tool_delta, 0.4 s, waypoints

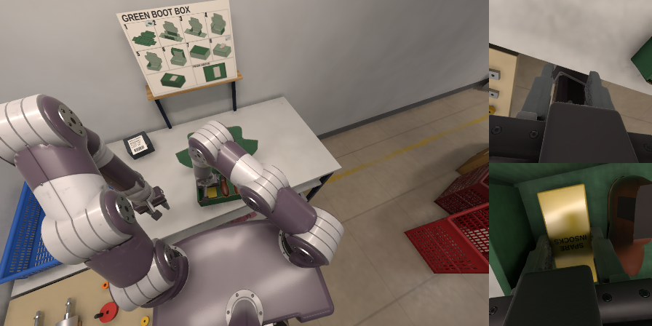R -168 809 382, -4 98 21, 98 0 20, 48. L -332 692 227, 1 100 -1, 85 0 52, 41. Base. Head -11 57. Camera 839, 0 84 54, 100 0 0

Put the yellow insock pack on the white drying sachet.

R500499505500500500490 L500500500500500500500 B500500500 E496498
